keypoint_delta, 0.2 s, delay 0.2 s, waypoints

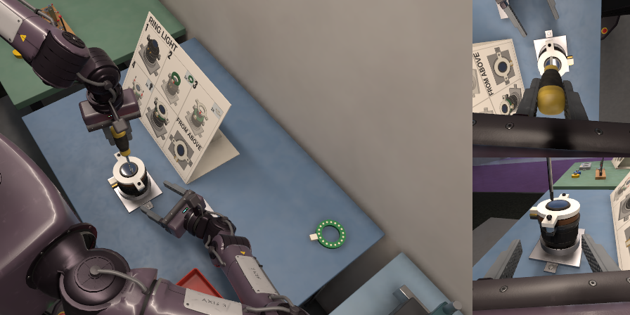R -170 964 477, -80 22 56, 58 0 82, 80. L -234 766 531, 0 100 0, -92 0 -39, 28. Base. Camera 1937, 3 85 53, 100 -4 0

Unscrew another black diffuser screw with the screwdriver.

R501500500 L480499527527499529474499472 B500500500
